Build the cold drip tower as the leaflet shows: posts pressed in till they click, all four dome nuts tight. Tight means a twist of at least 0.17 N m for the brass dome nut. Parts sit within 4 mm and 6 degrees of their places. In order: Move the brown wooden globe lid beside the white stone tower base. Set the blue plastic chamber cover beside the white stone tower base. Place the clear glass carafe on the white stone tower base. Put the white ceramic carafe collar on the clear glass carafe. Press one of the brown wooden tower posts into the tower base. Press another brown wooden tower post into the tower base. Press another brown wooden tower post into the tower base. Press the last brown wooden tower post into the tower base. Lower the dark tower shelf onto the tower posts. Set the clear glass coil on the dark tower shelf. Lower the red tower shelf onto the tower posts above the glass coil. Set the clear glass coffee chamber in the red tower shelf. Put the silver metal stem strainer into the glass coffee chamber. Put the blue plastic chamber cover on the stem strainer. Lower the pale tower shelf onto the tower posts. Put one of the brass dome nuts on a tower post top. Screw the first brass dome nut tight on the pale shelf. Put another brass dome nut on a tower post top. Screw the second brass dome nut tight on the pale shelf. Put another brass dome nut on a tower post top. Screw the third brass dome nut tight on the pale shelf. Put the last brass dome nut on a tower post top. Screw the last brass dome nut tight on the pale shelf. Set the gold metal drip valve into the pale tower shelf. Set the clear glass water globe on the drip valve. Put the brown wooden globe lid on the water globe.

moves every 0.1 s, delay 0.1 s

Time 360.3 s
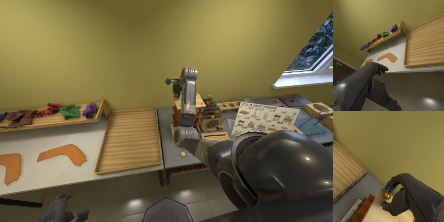C546 R518618403501600500456500590031t515524624i524570625m506570625r490541564l478540558e524609318 L405652257491599510567513427096t515512623i521394624m504394625r487393622l472396602e500615221 E474546

R500499499499448501500
R500498499500449501500r500499501l500500501
R500498498500454501500r500499501
R500498498500460501500
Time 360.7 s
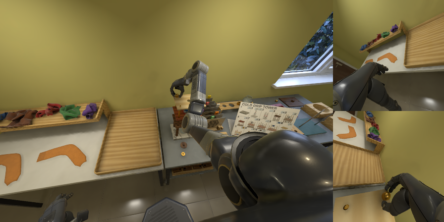C546 R518618403500600501406500535031t515524624i524570625m506570625r490540565l478540559e533596328 L405652257491599510567513427096t515512623i521394624m504394625r487393622l472396602e500615220 E474546

R500499498500464500500
R500499498500477500500
R500498498500491500500
hold
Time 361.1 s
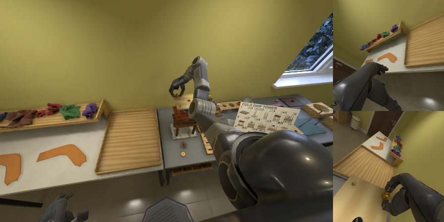C546 R518618403500600500400500500031t515524624i524570625m506570625r490540566l478540559e538585334 L405652256491599510567513427096t515512623i521394624m504394625r487393622l472396602e500615220 E474546

hold
R499499498500502500500t500501500i500498500m500498500
R499499498500503500500t500504500i500496500m500490500
R499499498500505500500m500496500
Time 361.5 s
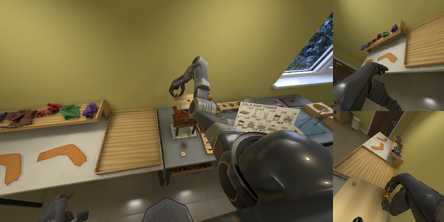C546 R518618404500600500400500502027t515526624i524568625m506567625r490540566l478540559e538585334 L405652257491599510567513427096t515512623i521394624m504394625r487393622l472396602e500615220 E474546

R500500498500508500500t500504500i500496500m500495500
R500500498500521500500t500503500i500496500m500497500
R499499498500534500500t500503500i500496500e482534482
R499499498500542500500t501505499i499498500m500497499
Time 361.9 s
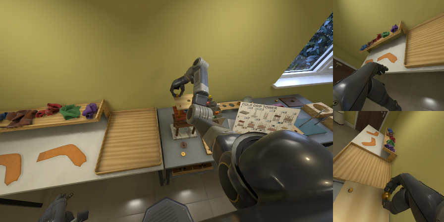C546 R518618403500600500406500533020t515528624i524563625m506563626r490540566l478540559e534595329 L405652256491599510567513427096t515512623i521394624m504394625r487393622l472396602e500615220 E474546

R500499498500547500500t502516495i498494498m500493497r500500498l501500498
R500499498500549499500t504527490i498489496m499488494r500500497
R499499498500549499500t504527489i498487495m499488494r500500497l501501497
R499498498500549500500t504527489i498485495m499486494r500500497
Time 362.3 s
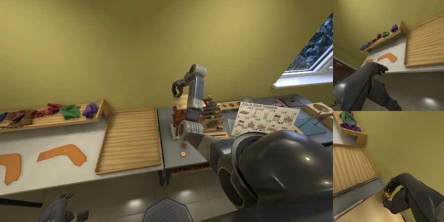C546 R519618403500600500452500588015t514532623i524563625m506561624r490540563l479540557e525608318 L405652257491599510567513427096t515512623i521394624m504394625r487393622l472396602e500615221 E474546

R499498498500549500500r500500497l500500498
R499498499500549499500t504526490r500500497l500500498
R499499499500549499500t504525491i498486495m500488495r500500497l500500498
R499499498500549499500t504523492i498487496m500490496r500501497l500501498
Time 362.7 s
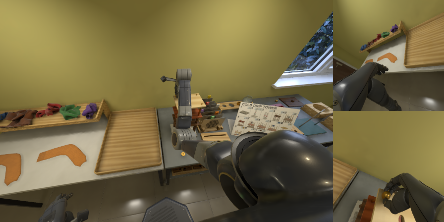C546 R519618403499600500525500597015t514532624i524562625m505560625r490540560l479540554e518610313 L405652257491599510567513427096t515512623i521394624m504394625r487393622l472396602e500615221 E474546

R499499499499549499500t504521493i498489496m500491496l500501498
R499499499499550500500t503519493m500491496r500501498l500501498
R499499499499550500500t503517495i498490497m500492497r500501498l500501498
R499499499499545499500t503516495i498491497m500493497
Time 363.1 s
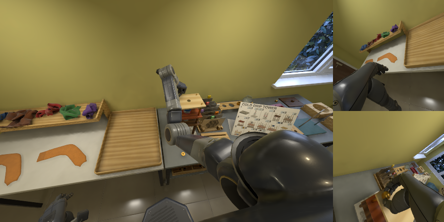C546 R518618403499600501585501553015t514531624i524562625m505561625r490541557l478542552e510600318 L405652257491599510567513427096t515512623i521394624m504394625r487393622l472396602e500615221 E474546

R499499499499539499500r499501499
R500499499499535500500t503516495r499502499
R500498498500524500500t503517495
Rt503518494i498490497m500492497r500501500
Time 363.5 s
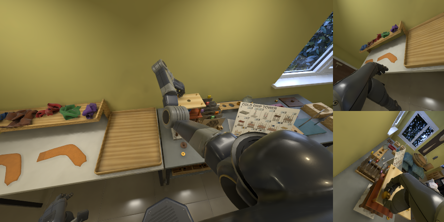C546 R518618403500600501600500505016t514531624i524563625m505561625r490543556l478542551e510584326 L405652257491599510567513427096t515512623i521394624m504394625r487393622l472396602e500615221 E474546

R500498498499502500500
hold
hold
hold
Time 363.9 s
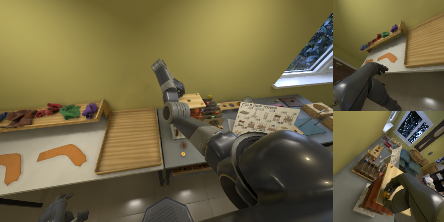C546 R518618403500600500600500503016t514531624i523563625m505561625r490543556l478542551e510582327 L405652256491599510567513427096t515512623i521394624m504394625r487393622l472396602e500615220 E474546

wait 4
R500498498500498500500t502512497i499493498m500495498
R500498498500494500500t500503500i500498500m500499500
R500498498501481500500t500499500i500501500m500501500
R500499498501468500500t500498500i500502500m500503500
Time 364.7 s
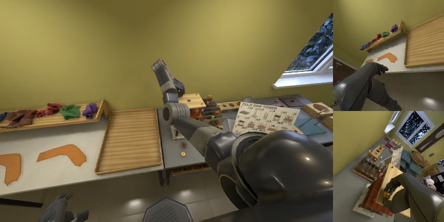C546 R518618403500600500599500512018t515530624i524564626m505561625r490543556l478542551e509589324 L405652256491599510567513427096t515512623i521394624m504394625r487393622l472396602e500615220 E474546

R501499499500461500500t500497499i500503499m500504499
R501499499500455500500t500495500i500505500m500507500r500499501l500500501
R501500499500451500500m500507500r500498504l501498503e508532481
R501499498500450500500m501504500r500499503l501497504
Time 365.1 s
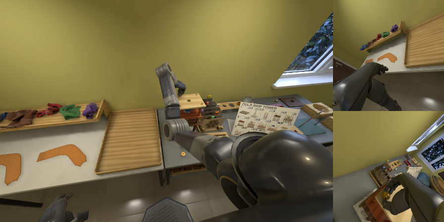C546 R518618403500600500573500568027t515526624i524568625m505567625r490542556l478542551e512605315 L405652257491599510567513427096t515512623i521394624m504394625r487393622l472396602e500615221 E474546

R501499498500450500500r500499506l500499503
R501499499500451500500l500500502
R501500499500451500500l500500502
R501500499500450500500r500500502
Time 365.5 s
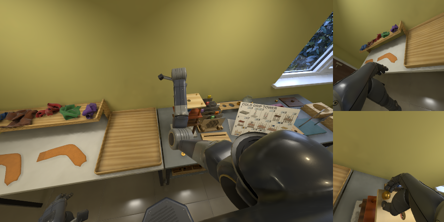C546 R518618403500600500506500600031t515524624i524570626m506570625r490541563l478540555e519610314 L405652257491599510567513427096t515512623i521394624m504394625r487393622l472396602e500615221 E474546

R501500499500450500500r500500502l500500502
R500499499500450501500r500500502
R500499499500449501500l501500502
R500499499500449500500r500499501
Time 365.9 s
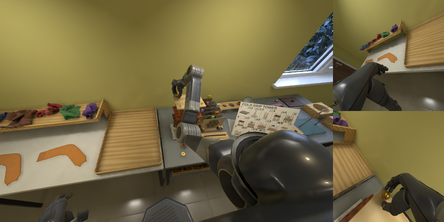C546 R518618404500600500435500576031t514524624i524570626m506570625r490541565l478540558e528604322 L405652257491599510567513427096t515512623i521394624m504394625r487393622l472396602e500615221 E474546

R500499498499452500500
R500499498499457501500l500499501
R500499498500462501500
R500498497500475500500
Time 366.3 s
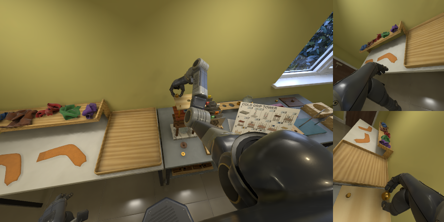C546 R518618404500600500401500516031t514524624i524570626m506570625r490540566l479539559e537588333 L405652257491599510567513427096t515512623i521394624m504394625r487393622l472396602e500615220 E474546

R500498497500490500500
hold
hold
hold
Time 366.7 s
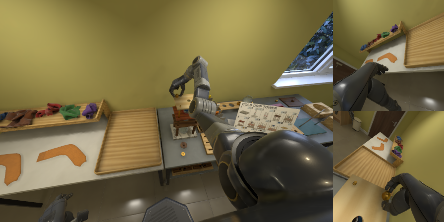C546 R519618403500600500400500500031t514524624i524570626m506570625r490540566l478539559e538584334 L405652257491599510567513427096t515512623i521394624m504394625r487393622l472396602e500615221 E474546

hold
hold
R498500499
hold
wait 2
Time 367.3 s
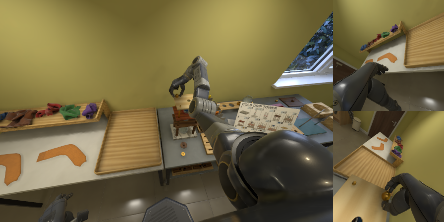C546 R518618404500600500400500500031t514524624i524570626m506570625r490540566l478539559e538584334 L405652257491599510567513427096t515512623i521394624m504394625r487393622l472396602e500615220 E474546

R500499498500501500500t501505500i500494500m500496500
R500499498500503500500
R500499498500505500500t500505500i500494500m500496501
R500499498500508500500t500504500i500495500m500496500
R499499498500521500500t500499500m500495500
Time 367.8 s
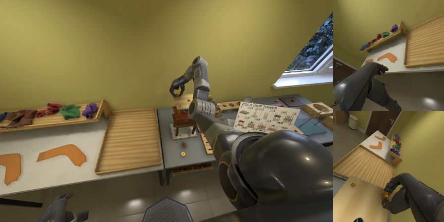C546 R518618404500600500400500508021t515529625i524564626m506565626r490540566l478539559e537587333 L405652257491599510567513427096t515512623i521394624m504394625r487393622l472396602e500615220 E474546

R499499498500534500500t501506499i499496499m500498499
R499499498500542500500t502518495i498492497m500494497r500501498l501501498e479536478
R500499498500546499500t503528490i498488495m499490495r500500497
R500499499500549499500t503525490r500500497l501500497
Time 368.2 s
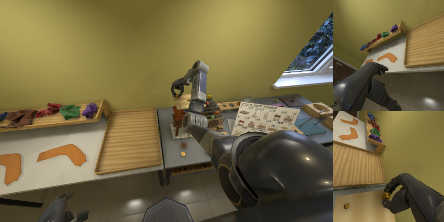C546 R518618403500600500423500564016t514531624i524562625m506563624r490540564l479540558e529603324 L405652257491599510567513427096t515512623i521394624m504394625r487393622l472396602e500615221 E474546

R500499499500549500500t504524491i498486496m500489496r500500497l500500498
R499498499501549500500t503523492r500500497l500500498
R499498499500549499500t503522492r500500497l500500498
R499499499500549499500t503520493i497488496m500491496r500500497l501501498
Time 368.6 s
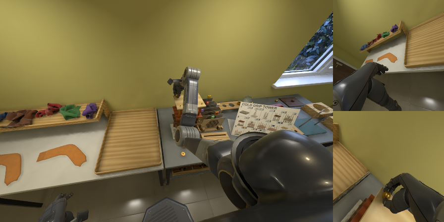C546 R518618403500600500488500599015t514532624i525561626m506562625r490540561l479540555e521611315 L405652257491599510567513427096t515512623i521394624m504394625r487393622l472396602e500615221 E474546

R500499499500550500500t504517494i497490496m499493497l501501498
R500499499499550500500t503514496i498491497m499494498r500501497l500501498
R500499499499549499500t503513496i498492497m500495498l500500498
R500499499500549499500t503512496l500501498
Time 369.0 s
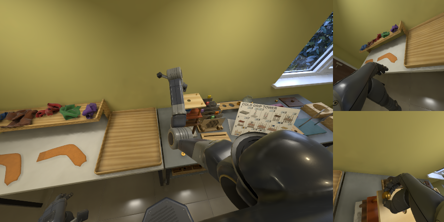C546 R519618403500600500559500581016t515531624i525561626m506562625r490541558l479541552e514606315 L405652257491599510567513427096t515512623i521394624m504394625r487393622l472396602e500615221 E474546

R500499498500550500500r500501499
R500499498500546500500t503514496l500501499
R500499499500540500500t503517495i498490497m500494498r499502499
R500499499500535500500t503520493i497489496m500493497
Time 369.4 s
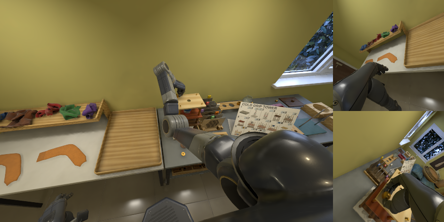C546 R518618403500600500597500524016t515531624i524561625m506562625r490542556l478542551e509591323 L405652257491599510567513427096t515512623i521394624m504394625r487393622l472396602e500615220 E474546

R500498498500523500500
Rt503519494
Rt503514496i498491497m500495498
hold
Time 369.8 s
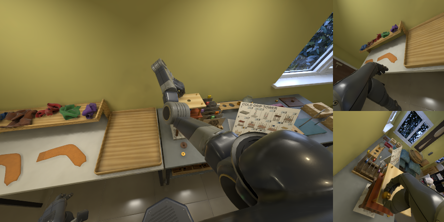C546 R518618403500600500600500504016t515531624i524562625m506562625r490543556l478542551e510583327 L405652256491599510567513427096t515512623i521394624m504394625r487393622l472396602e500615220 E474546

Rt503514496
Rm500496498
hold
R500498497
hold
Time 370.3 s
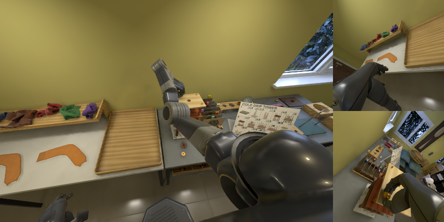C546 R518618403500600500600500504016t515531624i524562625m506562624r490543556l478542551e510583327 L405652256491599510567513427096t515512623i521394624m504394625r487393622l472396602e500615220 E474546

hold
R501498497500499500500t502512497i499492498m500496499
R501498498500495500500t501505499i499497499m500499500
R500498498500482500500t500499500i500501500m500501500
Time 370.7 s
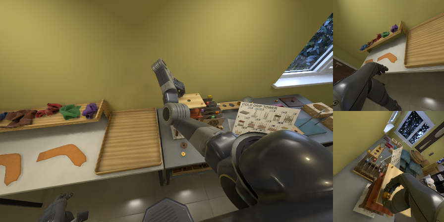C546 R519618403500600500600500508017t516530624i524562626m506562625r490543556l478542551e510585326 L405652256491599510567513427096t515512623i521394624m504394625r487393622l472396602e500615220 E474546

R500498498500468500500t500498500i500502500m500502500
R501498498500460500500t499497500i500503500m500503500
R501499498500455500500t499497500i500504500m500504500e504536478
R501500499500451500500t499496500i500506500m500505500r500500503l500499503
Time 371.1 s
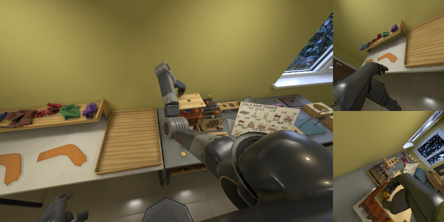C546 R519618403500600500579500561024t515527624i524566626m506565625r490543556l478542551e510601317 L405652257491599510567513427096t515512623i521394624m504394625r487393622l472396602e500615221 E474546

R500500499500450500500m500504500r500499504
R501499499500450500500t500498500r500498507l501498506
R501499499500450500500l500499503
R501500499500450500500i499500500r500501503l500500503
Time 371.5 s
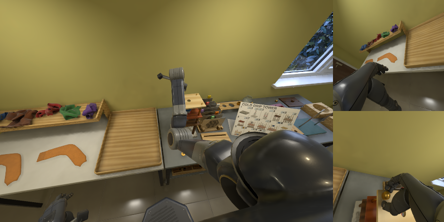C546 R519618403500600500514500599031t515524624i524570626m506569625r490541563l478540556e517610313 L405652257491599510567513427096t515512623i521394624m504394625r487393622l472396602e500615221 E474546

R501500499500450500500m500501501r500500502l500500502
R501499499500450501500r500500502
R500499499500450501500r500499502
R500499499500450501500l501500501
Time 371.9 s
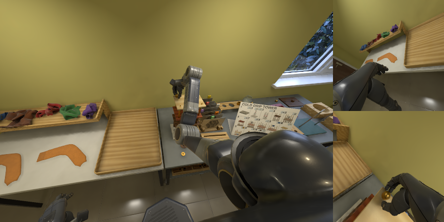C546 R519618403501600500442500581032t515524624i523570626m506570626r490541565l478540558e525607320 L405652257491599510567513427096t515512623i521394624m504394625r487393622l472396602e500615221 E474546

R500499499499450501500
R500499498499452500500
R500499498500457500500l500499501
R500498498500462501500
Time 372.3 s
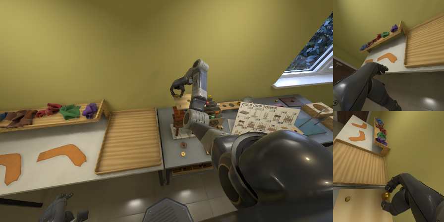C546 R518618404501600500403501523032t515524624i523570626m506570626r490540566l479539559e535592330 L405652257491599510567513427096t515512623i521394624m504394625r487393622l472396602e500615220 E474546

R500498497500475501500
R500498497500490500500
hold
hold
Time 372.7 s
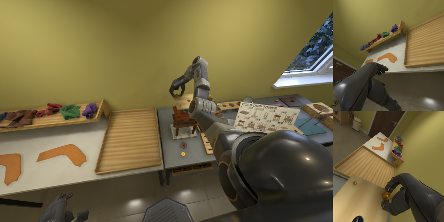C546 R519618403500600500400500500032t515524624i523570626m506570626r490540566l478539560e538584334 L405652256491599510567513427096t515512623i521394624m504394625r487393622l472396602e500615220 E474546

hold
hold
R499500499
R498500499
hold
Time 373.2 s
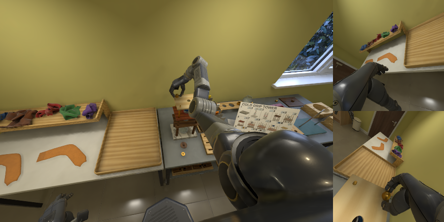C546 R518618404500600500400500500032t515524624i523570626m506570626r490540566l478539560e538584334 L405652257491599510567513427096t515512623i521394624m504394625r487393622l472396602e500615220 E474546

hold
hold
R500499498500501500500t500505500i500494500m500494500
R500499498500503500500
R500499498501504500500t500505500i500493500m500494500
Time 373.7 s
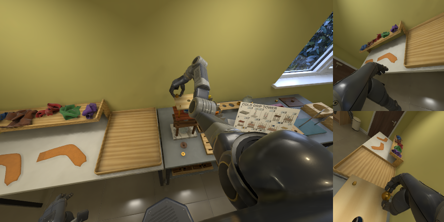C546 R518618404500600500400500502024t515527624i523566626m506566626r490540566l478539560e538585334 L405652257491599510567513427096t515512623i521394624m504394625r487393622l472396602e500615220 E474546

R499499498501508500500t500505500i500495500m500495500
R499500499500521500500i500498499m500496499
R500499499500534500500t501505498i500495498m500497498
R500499498500542500500t502515495i499491497m500493497r500500498l501501498e478536478
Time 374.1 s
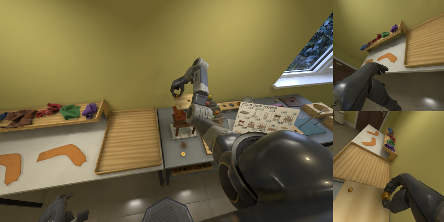C546 R518618404500600500406500533018t514529625i524563625m506562625r490540566l478539560e534595329 L405652256491599510567513427096t515512623i521394624m504394625r487393622l472396602e500615220 E474546

R500499497500547500500t504523491i498487496m500490495r500500497
R499499497500549500500t504523492l501500497
R499499498500549500500i498487496m499490496r500500497l501500497
R499499498500549500500r500500497
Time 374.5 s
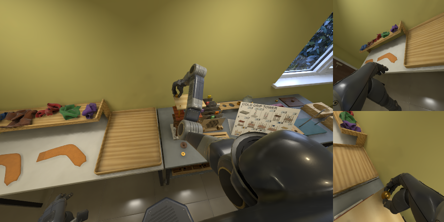C546 R519618404499600500452500588015t514531624i524562625m506561625r490540563l479539556e524608318 L405651256491599510567513427096t515512623i521394624m504394625r487393622l472396602e500615220 E474546

R498499498500549499500t504521492i498488496m499491496r500500497l500500498
R498499498500549499500t504520493m500492497r500500497l500500498
R498499499500549499500t504518494i497489496m500493497l500500498
R498499499499549499500t504517494m501494497r500501497l500501498
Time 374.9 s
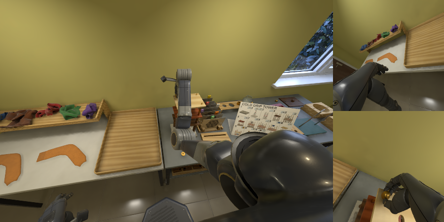C546 R519618403499600500525500597015t514531624i524562625m505560625r490540559l479540554e517610313 L405651257491599510567513427096t515512623i521394624m504394625r487393622l472396602e500615221 E474546

R498499499499549500500t504516495i498490497m500495498l500501498
R499499499500550500500
R498499499500550499500m500495498r500501499l500501499
R499499500499545499500t504516495l500501499
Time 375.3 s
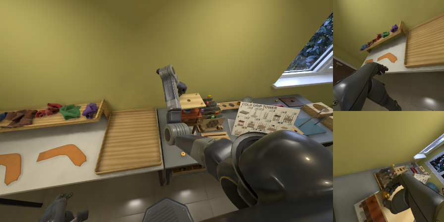C546 R519618403499600501585500553015t514531624i524562625m506560625r490541557l478541552e510600318 L405652257491599510567513427096t515512623i521394624m504394625r487393622l472396602e500615221 E474546

R499499500499539499500r500501499
R499499500499536500500
R500499500499524500500
hold
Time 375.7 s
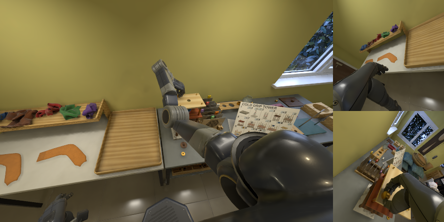C546 R518618403500600500600500505016t514531624i524562625m506560625r490542556l478542551e510583327 L405652257491599510567513427096t515512623i521394624m504394625r487393622l472396602e500615221 E474546

Rt506517495r499501499
hold
R500499499500500500500
hold
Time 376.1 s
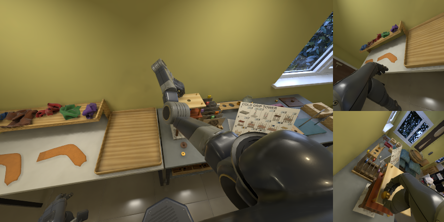C546 R518618403500600501600500503016t515531624i524562626m506560625r490543556l478542551e510583327 L405652257491599510567513427096t515512623i521394624m504394625r487393622l472396602e500615221 E474546

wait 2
Rt505516495
R500499500500498500500t502508498i499495498m500498499
R500499500500493501500t500499500i500501500m500501500
R501499500499480501500t500498500i500502500m500502500
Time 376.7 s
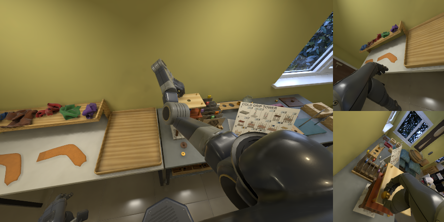C546 R518618403500600501600500505016t515531624i524563625m506561625r490543556l478542551e509585326 L405652257491599510567513427096t515512623i521394624m504394625r487393622l472396602e500615221 E474546

R501499500499468500500t500497500i500503500m500503500
R500499499500460500500t500497500i500504500m500503500
R500499498500454500500t500495500i500506500m500507500r500498502l500499502
R501498498500451499500t500496500i500504500m500507500r500499503l500499503
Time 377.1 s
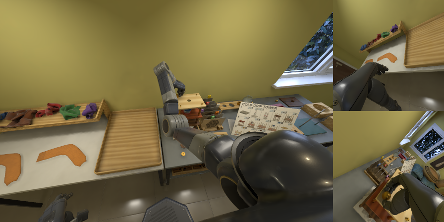C546 R518618403499600500584501554024t514527624i524567626m506565625r490543556l478542551e511602317 L405652257491599510567513427096t515512623i521394624m504394625r487393622l472396602e500615220 E474546

R501498499501451500500m500504500r500498507l501497504
R501499499501451500500l501499505
R501499499500450500500t501500500
R501499499500450500500r500500502l501500503
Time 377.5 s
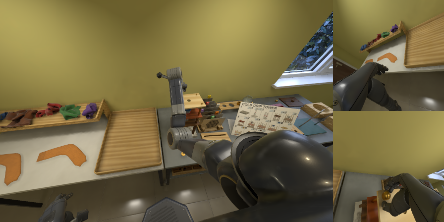C546 R518618403500600500524500597032t514524624i524570626m506570625r490540562l478539556e517610314 L405652257491599510567513427096t515512623i521394624m504394625r487393622l472396602e500615221 E474546

R501500499500450500500r500500502l500500502
R501500499500450500500r500500502
R500499499500450501500r500500502l500500501
R500499499499450501500
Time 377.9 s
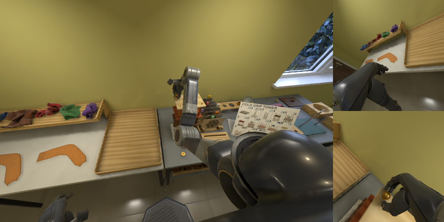C546 R519618404501600501450500587032t515524624i524570626m506570625r490540565l478539559e526607320 L405652257491599510567513427096t515512623i521394624m504394625r487393622l472396602e500615221 E474546

R500499499499450500500
R500498499500452501500
R500498498500458501500
R500498498500463500500
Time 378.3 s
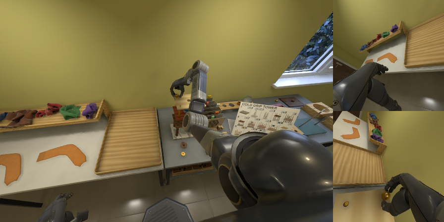C546 R518618404500600501405500531032t515524624i524570626m506570625r490540566l478539559e535593330 L405651257491599510567513427096t515512623i521394624m504394625r487393622l472396602e500615220 E474546

R500498498500474500500
R500498497500489500500
hold
hold
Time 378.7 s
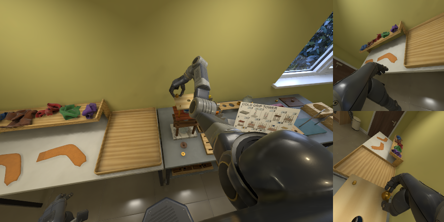C546 R519618404500600500400500500032t515524624i524570626m506570625r490540566l478539559e538585334 L405651256491599510567513427096t515512623i521394624m504394625r487393622l472396602e500615220 E474546

hold
hold
R499499499500501500500t500504501i500494500m500496501
R499499499500502500500t500509501m500491501
R500499498500504500500t500505500i499494500m500495500
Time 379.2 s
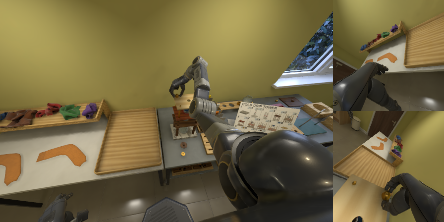C546 R518618404500600500400500502024t515527625i524566626m506566626r490540566l478539559e538585334 L405651257491599510567513427096t515512623i521394624m504394625r487393622l472396602e500615220 E474546

R500499498500508500500t500506500i499495500m500495500
R499499498500521500500t500507498i499496499m500497498
R499499498500535500500t502515495i499493498m500493497r500500497l501500498e481535482
R500500498500542500500t503521492i499491496m500491495
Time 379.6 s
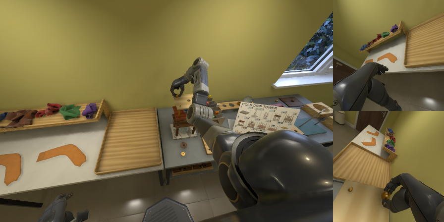C546 R518618404500600500406500533018t514530625i524563626m506562625r490540565l478539559e534595329 L405651256491599510567513427096t515512623i521394624m504394625r487393622l472396602e499615220 E474546

R500499498500546500500t503518494i499492497m500493497r500500497l501501497
R499499498500549500500t503519494i498489497m500492497r500500497
R499499498500550500500t504522492i497487496m500490496l501500498
R499499499500549499500t504523492r500500497l500500498
